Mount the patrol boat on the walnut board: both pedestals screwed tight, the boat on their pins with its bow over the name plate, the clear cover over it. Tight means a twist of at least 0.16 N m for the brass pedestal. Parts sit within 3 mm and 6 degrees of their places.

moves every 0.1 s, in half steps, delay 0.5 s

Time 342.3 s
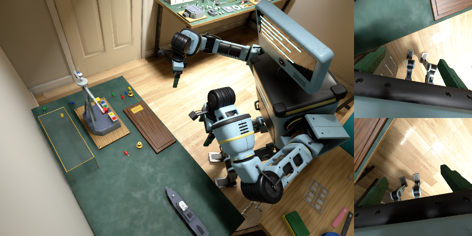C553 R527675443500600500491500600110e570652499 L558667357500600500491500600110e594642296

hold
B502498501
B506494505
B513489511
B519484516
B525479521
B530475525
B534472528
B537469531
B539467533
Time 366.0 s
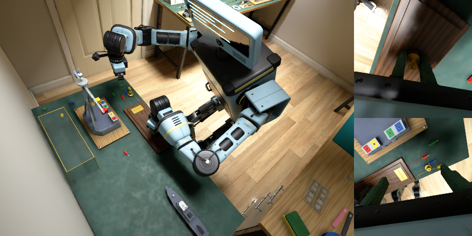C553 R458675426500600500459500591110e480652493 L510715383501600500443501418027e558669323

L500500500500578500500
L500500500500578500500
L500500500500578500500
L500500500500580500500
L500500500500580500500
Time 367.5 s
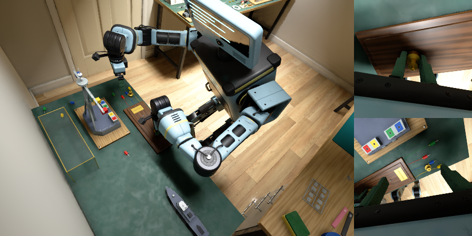C553 R458675426500600500459500591110e480652493 L511715383500600500478500598027e557660322

hold
hold
L500500500500500500515
hold
hold
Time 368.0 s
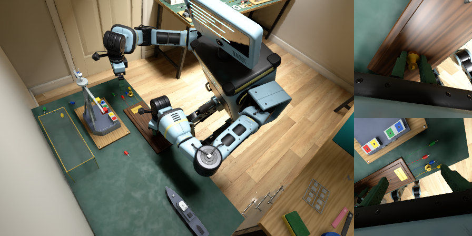C553 R458675426500600500459500591110e480652493 L511715383500600500542500591027e557658321

hold
hold
L500500500500482500500
L500500500500442500500
L500500500500412500500
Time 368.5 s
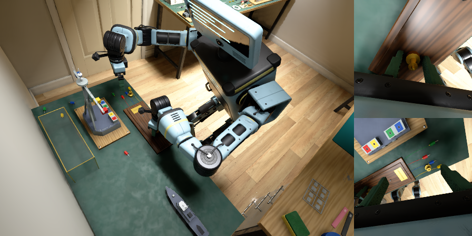C553 R458675426500600500459500591110e480652493 L511715383500600500543500590042e557658321

L500500500500404500500
L500500500500402500500
L498500500500402500500
L500502500500402500500
L500500500500400500500
L500500500500402500500
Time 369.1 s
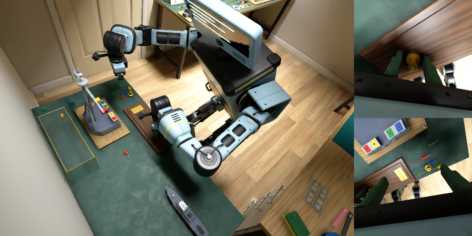C553 R458675426500600500459500591110e480652493 L511715383500600500497500600042e557659321

L500500502500402500500
L500500502500402500500
L500500500500402500500
L500500500500402500500
L500500500500402500500
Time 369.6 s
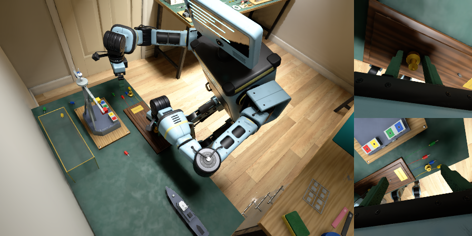C553 R458675426500600500459500591110e480652493 L511715383500600500418500557042e558663322

L500500500500402500500
L500500500500402500500
L500500500500404500500
L500500502500428500500
L500502502500468500500
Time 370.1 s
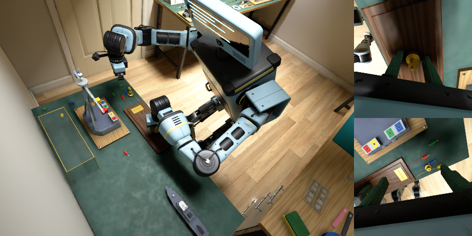C553 R458675426500600500459500591110e480652493 L510715383500600500405500467042e558668323

L500502500
L500500498
hold
hold
L500500500500500500494
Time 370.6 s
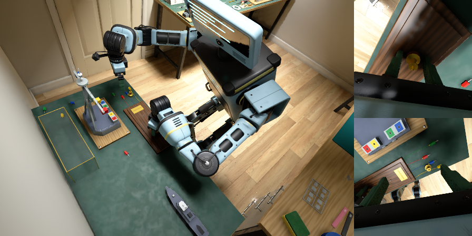C553 R458675426500600500459500591110e480652493 L510715383500600501456501410042e559672324

hold
L500500500500500500494
hold
L500500500500500500494
hold
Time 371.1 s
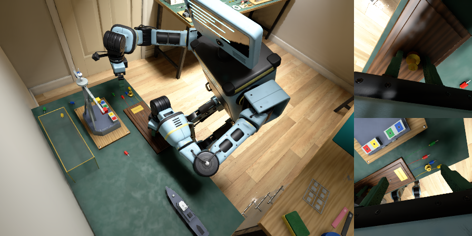C553 R458675426500600500459500591110e480652493 L510715383500600501457501410042e559673324

L500500500500500500494
hold
hold
hold
hold
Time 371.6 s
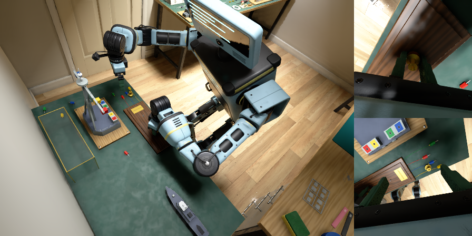C553 R458675426500600500459500591110e480652493 L510715383500600501457501410027e559673324

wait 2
L500500500500508500500
L500500500500536500500
L500500500500564500500
L500500500500576500500
L500500500500578500500
L500500500500578500500
L500500500500578500500
L500500500500578500500
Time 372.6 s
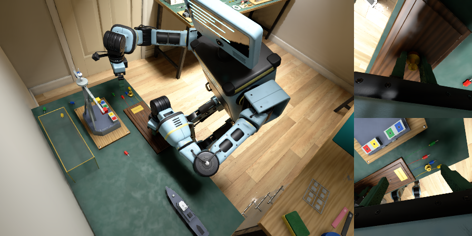C553 R458675426500600500459500591110e480652493 L510715383500600501446501416027e559672324

L500500500500578500500
L500500500500578500500
L500500500500578500500
L500500500500578500500
L500500500500576500500
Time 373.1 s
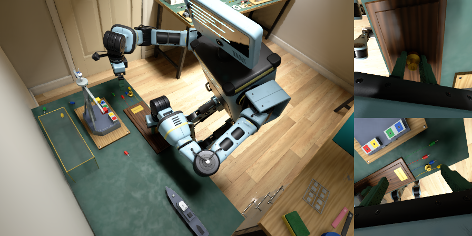C553 R458675426500600500459500591110e480652493 L510715383501600501403501474027e558668323

L500500500500578500500
L500500500500578500500
L500500500502578500500
L500500500502578500500
L500500500500578500500
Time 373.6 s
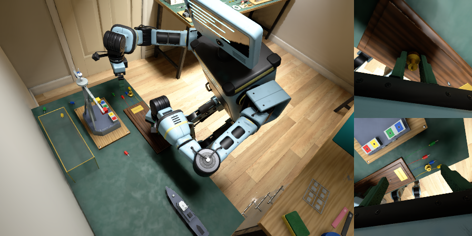C553 R458675426500600500459500591110e480652493 L510715383501600500408501540027e558665322

L500500500500580500500
L500500502500580500500
L500500500500578500500
L500500500500570500500
L500500500500542500500
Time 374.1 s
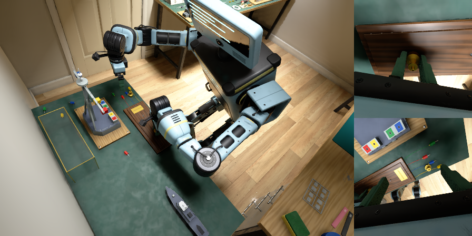C553 R458675426500600500459500591110e480652493 L510715383501600500466500594027e557662322

hold
hold
L500500500500500500515
hold
hold
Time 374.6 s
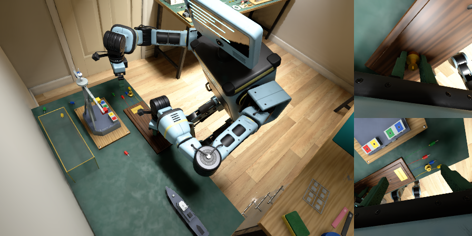C553 R458675426500600500459500591110e480652493 L510715383500600499538500593027e557659322

hold
hold
L500500500500490500500
L500500500500454500500
L500500500500420500500
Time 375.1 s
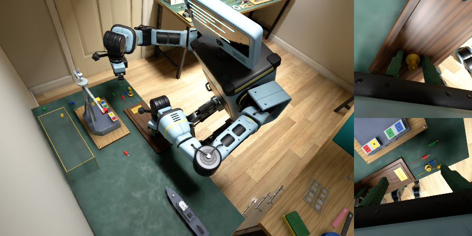C553 R458675426500600500459500591110e480652493 L510715383500600499544500590042e557659322

L500500500500406500500
L500500500500402500500
L500500500500400500500
L500500500500402500500
L500500500500404500500
L500500500500402500500
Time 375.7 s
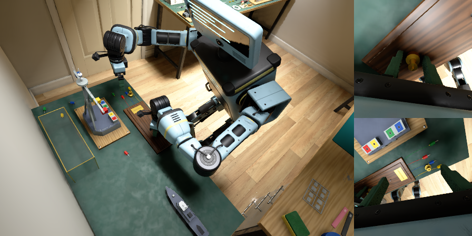C553 R458675426500600500459500591110e480652493 L511715383501600500521500598042e557660322

L502500500500400500500
L502500500500402500500
L500500500500404500500
L498500502500402500500
L500502502500402500500
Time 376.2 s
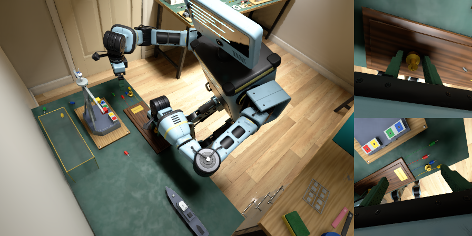C553 R458675426500600500459500591110e480652493 L510715383501600500428500569042e558665322

L498500500500402500500
L500500498500402500500
L500500500500402500500
L500500502500418500500
L500500500500456500500
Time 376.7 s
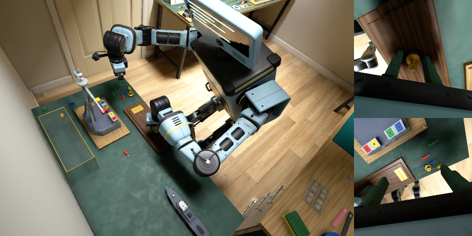C553 R458675426500600500459500591110e480652493 L511715383501600501402501482042e559669323

hold
hold
hold
hold
L500500500500500500494
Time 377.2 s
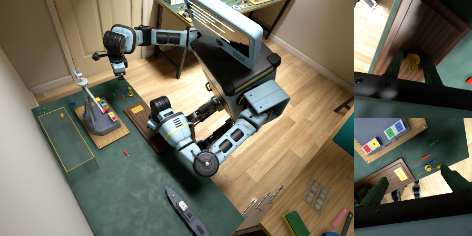C553 R458675426500600500459500591110e480652493 L510715383500600501451501413042e560674325

hold
L500500500500500500494
L500500500500500500494
hold
L500500500500500500494
hold
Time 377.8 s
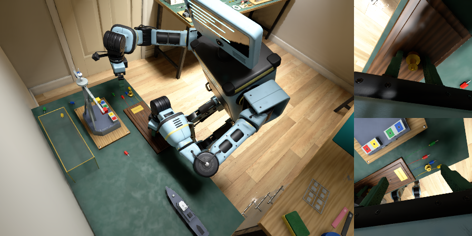C553 R458675426500600500459500591110e480652493 L511715383500600501456501410042e560674325

L500500500500500500494
hold
hold
hold
hold
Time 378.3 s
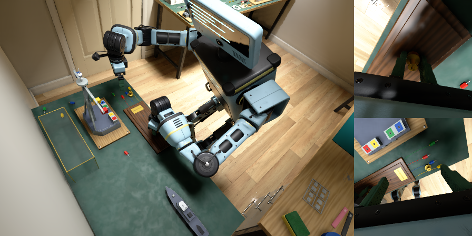C553 R458675426500600500459500591110e480652493 L510715383500600501457501410027e560674325

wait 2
L500500500500512500500
L500500500500544500500
L500500500500568500500
L500500500500578500500
L500500500500578500500
L500500500500578500500
L500500500500578500500
L500500500500578500500
L500500500500578500500
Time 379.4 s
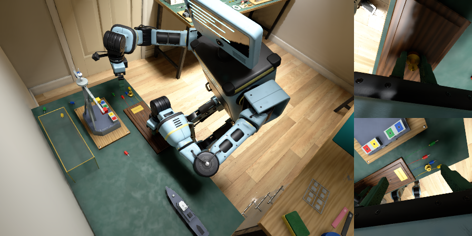C553 R458675426500600500459500591110e480652493 L510715383500600501433501426027e560673324

L500500500500578500500
L500500500500578500500
L500500500500578500500
L500500502500580500500
L500500502500578500500
